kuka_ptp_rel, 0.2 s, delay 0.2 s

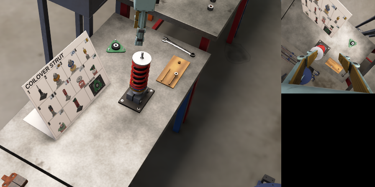R joints 2 45 71 2 62 -34, 972 -25 362, 3 2 -100, 52 -85 -1, 99. Torso joints 155. Camera 431 1146 1520, 25 -59 -77, -87 -48 9

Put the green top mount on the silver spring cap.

PTP_REL {A1 1.84, A2 3.31, A3 -3.97, A4 1.06, A5 -0.74, A6 0.99}
GRIP(68.8)
